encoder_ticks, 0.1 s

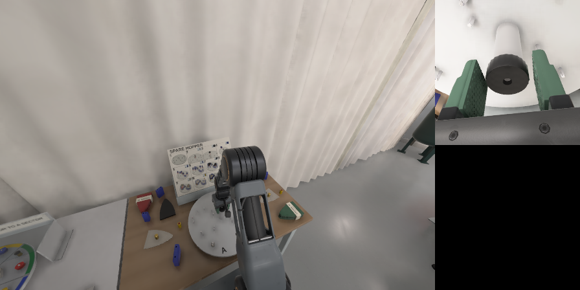R joints 11 35 116 0 29 168, 458 -78 931, 0 0 -100, -2 100 0, 49. Torso joints 594. Base. Camera 22 132 1643, 78 -33 -54, -39 -92 0
2175,2446,3363,2049,2383,3958,49,594,0,0,2048

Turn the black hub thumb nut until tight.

2176,2446,3364,2048,2383,3755,49,594,0,0,2048
